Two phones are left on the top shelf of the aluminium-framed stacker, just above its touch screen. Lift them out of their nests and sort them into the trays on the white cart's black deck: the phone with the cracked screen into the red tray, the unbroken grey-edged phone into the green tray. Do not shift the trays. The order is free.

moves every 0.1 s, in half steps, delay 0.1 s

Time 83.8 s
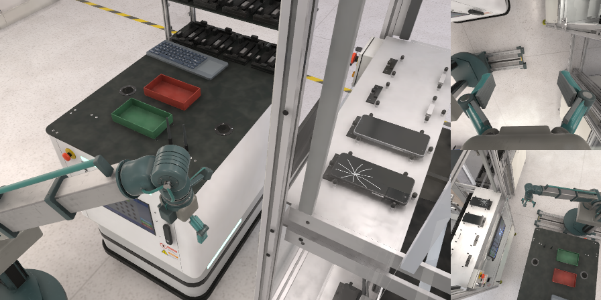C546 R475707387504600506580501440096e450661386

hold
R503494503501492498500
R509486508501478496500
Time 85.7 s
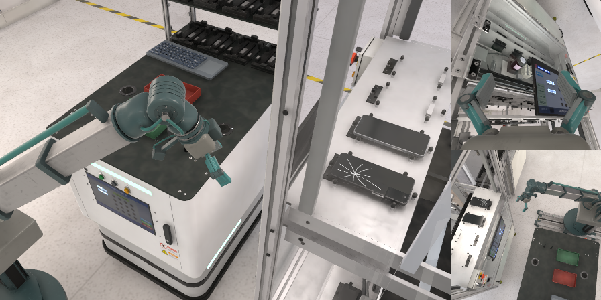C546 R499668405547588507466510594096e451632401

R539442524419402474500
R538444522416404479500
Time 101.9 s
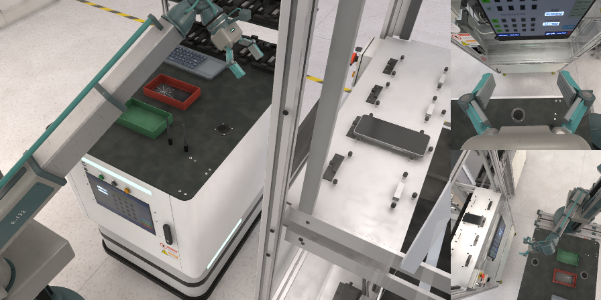C546 R521658483562569462448500414095e469632492

R587448407499500496500
R587450407497500497500
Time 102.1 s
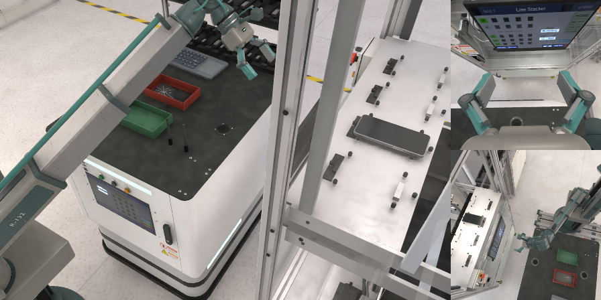C546 R531652474563568462448500414095e476628485

R588452404
R589456402497500497500
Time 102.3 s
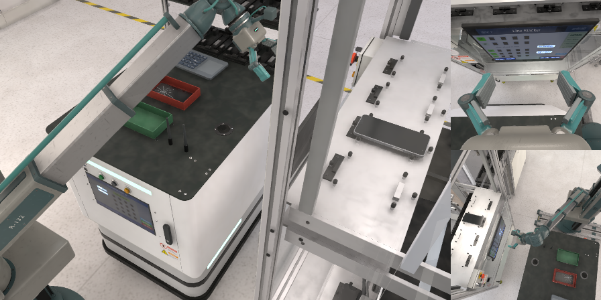C546 R538648465563567462448500414095e482624478

R591462401499500496500
R591468401499500496500
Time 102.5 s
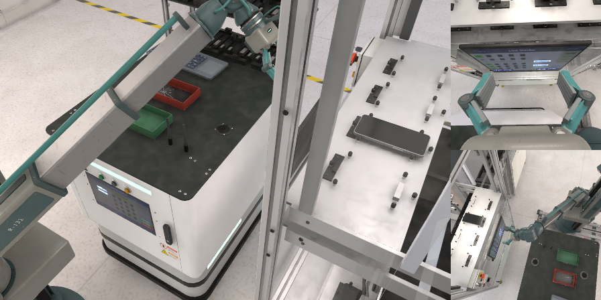C546 R544646459564567461448500414095e489621471

R591472401499500496500
R591478401
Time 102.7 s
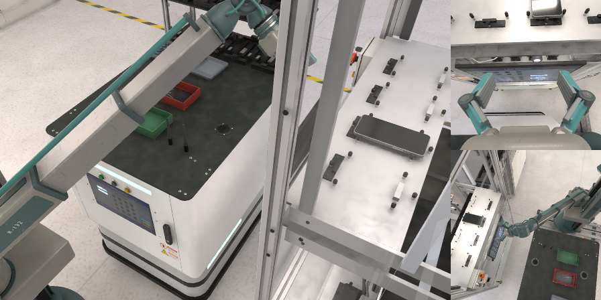C546 R552643451564566461448500414095e496619464

R593482401497500497500
R593488399
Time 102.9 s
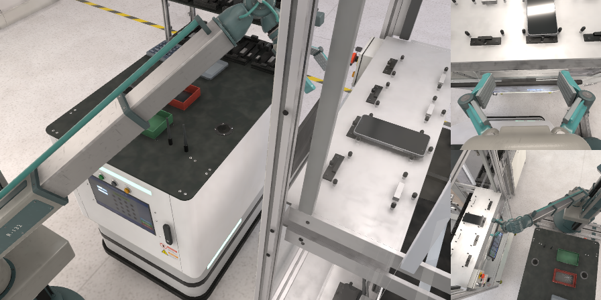C546 R562641440565565461448500414095e503618456

R593490399
R589494402499500498500
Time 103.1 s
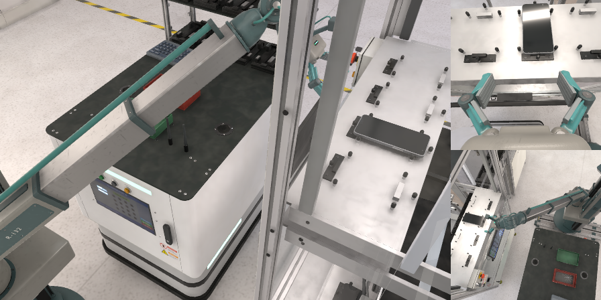C546 R568641434565565460448499414095e511617449

R585498409
R566502428
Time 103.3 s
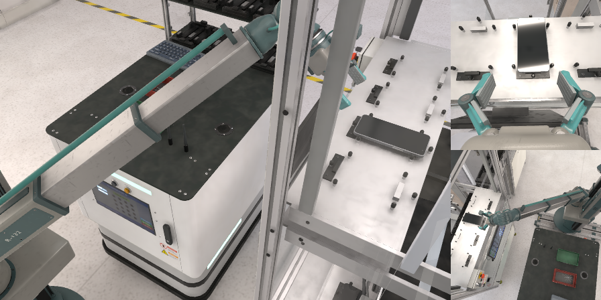C546 R575641426565565461448500414095e518617442

R547502448
R525500472
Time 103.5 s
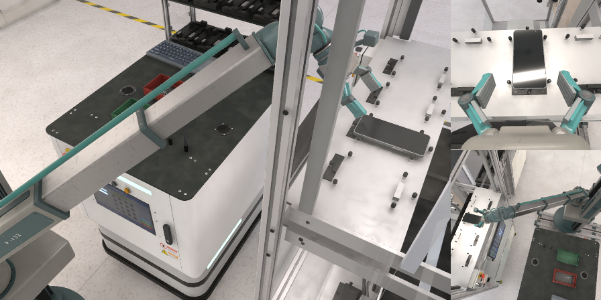C546 R580641420565565461448500414095e522617437

hold
R503500497
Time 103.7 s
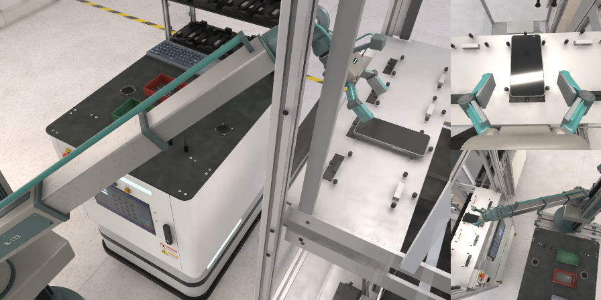C546 R581641419565565461448500414095e523617436

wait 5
R499500502
hold
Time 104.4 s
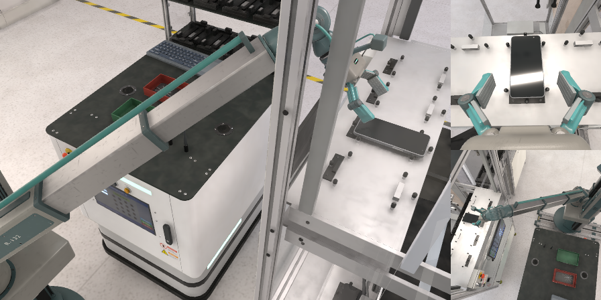C546 R581641419566564461448500414095e523617436

hold
R500500500
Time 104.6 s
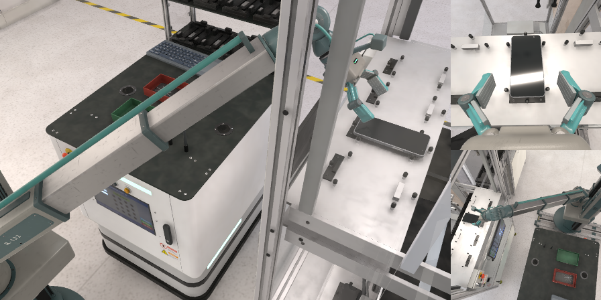C546 R581641419565564460448500414095e523617436

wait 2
R505508496
R512518492
R521534485
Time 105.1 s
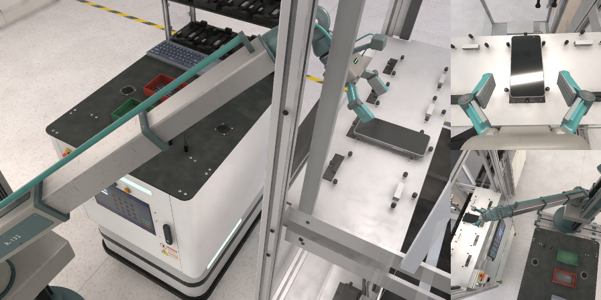C546 R582641419566564460448500414095e524618435

R528546481
R526550482
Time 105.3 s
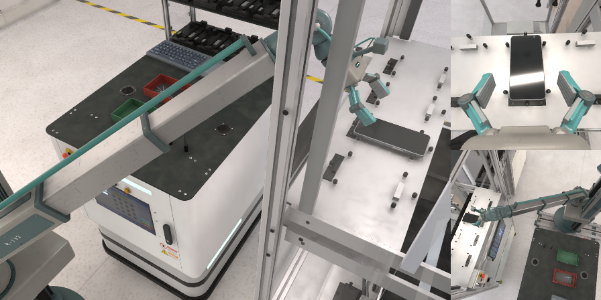C546 R583644418565564460448500414095e526621434

R521546485
R514538492
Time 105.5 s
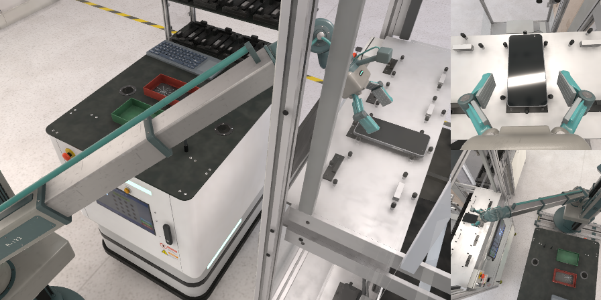C546 R586649416565564461448500414095e528625433

R509528495
R503516497
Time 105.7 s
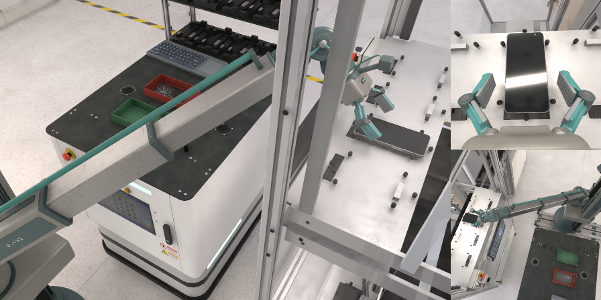C546 R587652415565564460448500414095e528627432

hold
R500502500
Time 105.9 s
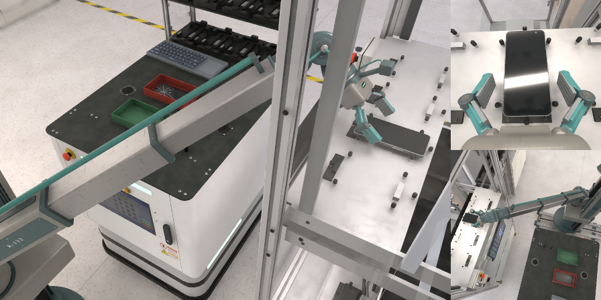C546 R587653415565564460448500414095e528628432

R500500500500500500464
hold
R500500500
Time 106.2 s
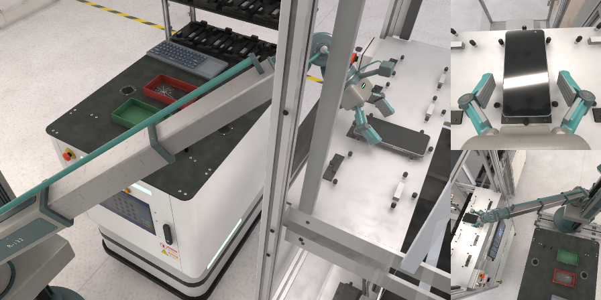C546 R587653415565564460448500414095e528628432

hold
hold
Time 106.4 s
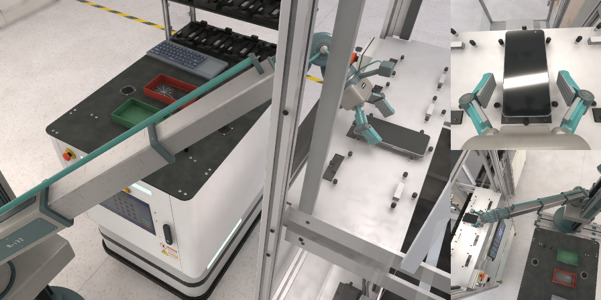C546 R587653415565564460448500414086e528628432

hold
hold
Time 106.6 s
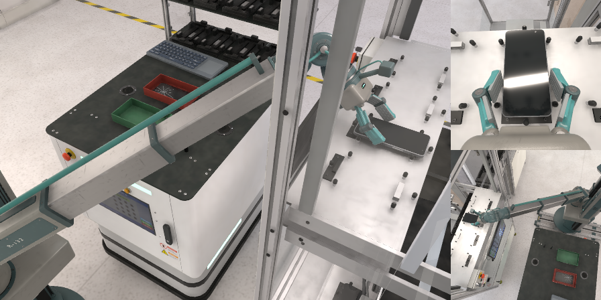C546 R587653415566564461448500414074e528628432

hold
R500494500
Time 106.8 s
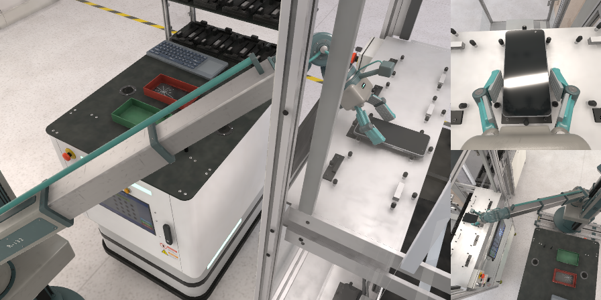C546 R587653415566564461448500414074e528628432

R500484500
R500470500
